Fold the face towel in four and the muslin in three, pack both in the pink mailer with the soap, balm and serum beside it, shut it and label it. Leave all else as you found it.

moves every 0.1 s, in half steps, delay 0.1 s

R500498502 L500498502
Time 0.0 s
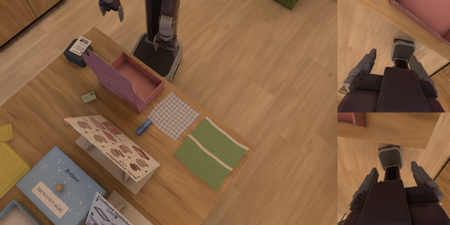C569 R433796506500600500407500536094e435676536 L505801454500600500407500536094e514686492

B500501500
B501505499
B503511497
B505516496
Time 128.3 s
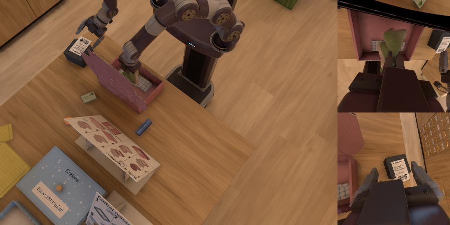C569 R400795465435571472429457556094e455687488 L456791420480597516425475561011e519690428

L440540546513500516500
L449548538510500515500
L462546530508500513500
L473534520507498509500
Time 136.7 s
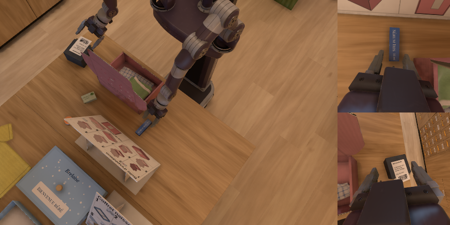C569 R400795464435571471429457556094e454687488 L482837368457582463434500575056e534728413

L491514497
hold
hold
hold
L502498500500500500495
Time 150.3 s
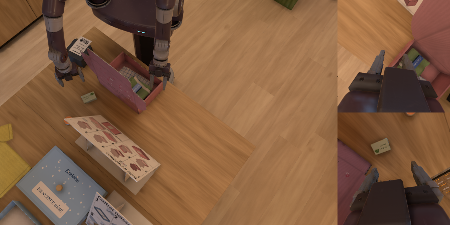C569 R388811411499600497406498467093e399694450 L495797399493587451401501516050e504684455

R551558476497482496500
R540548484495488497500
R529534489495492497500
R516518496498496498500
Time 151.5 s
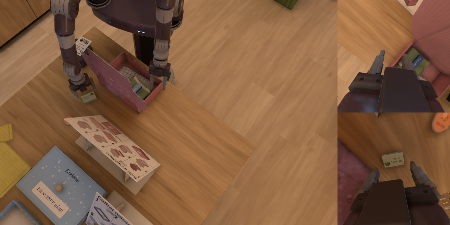C569 R399828405502600496410500456088e405708441 L495797399493587451401500516050e504684455

R502554500
R500552498
R500540500
R500526500
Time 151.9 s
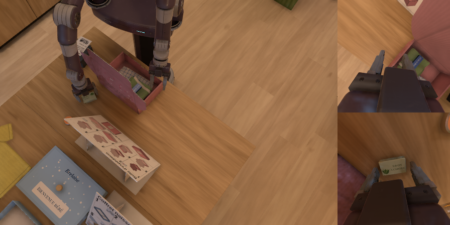C569 R400839405502600496410500456088e404718437 L495797399493587451401500516050e504684455

R500512500
R500502502
hold
hold
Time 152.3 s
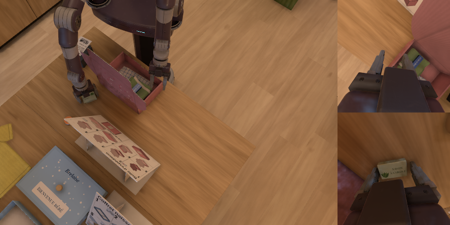C569 R400842405502600496410500456088e404721437 L495797399493587451401500516050e504684455

R500498502500500500495
hold
R500498502500500500495
R500498502500500500495
hold
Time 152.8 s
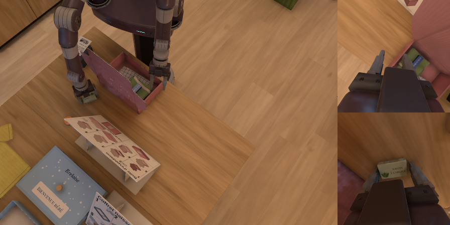C569 R400842405502600496410500456083e404721437 L495797399493587451401500516050e504684455

R500498502498500500495
hold
R500500502500500500495
hold
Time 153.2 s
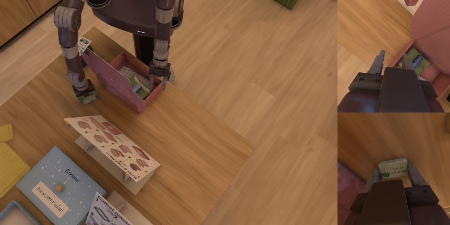C569 R400841405502600495410500456073e404721437 L495797399493587451401500516050e504684455

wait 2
R500500502500500500495
hold
R500500502500500500504
hold
R500496502
R498482500502500500500
R496464501504500501500
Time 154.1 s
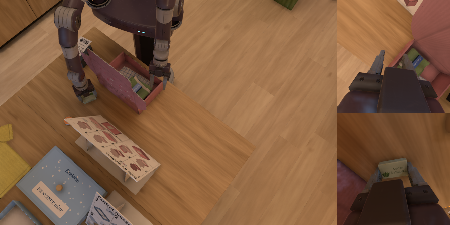C569 R400841405502600495410500456071e404721437 L495797399493587451401500516050e504684455

R492444503505500503500
R487432510507502503500
R477430520506512501500
R468434531504524501500
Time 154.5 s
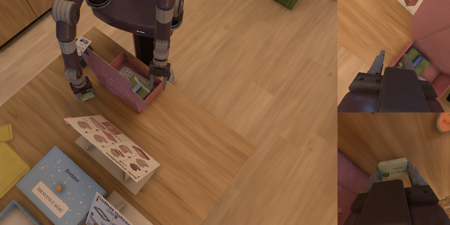C569 R398831405500600498410500456071e404712439 L495797399493587451401500516050e504684455

R455440548502530502500
R445446563502534500500
R442454570500538500500e460446541 Le498500500
R447460573500538500500
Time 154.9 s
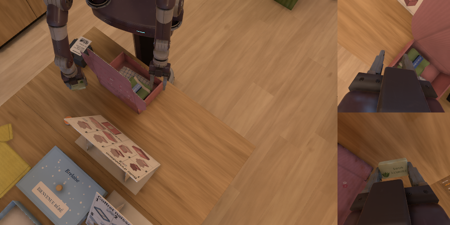C569 R389818414500600500403500476071e399700447 L495797399492587451401500516050e504684455

R455470574502536500500
R463478577502536500500
R475482573502538502500
R489484573502538502500
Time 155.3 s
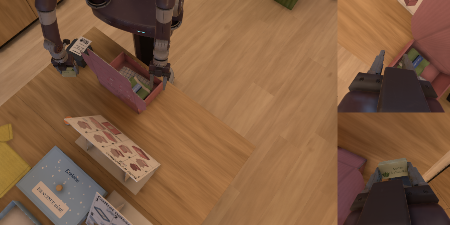C569 R379812430500600499400500503071e392691456 L495797399493587451401500516050e504684455

R504488576502536500500
R518490576500536500500
R533494572500536500500
R549496565502534500500
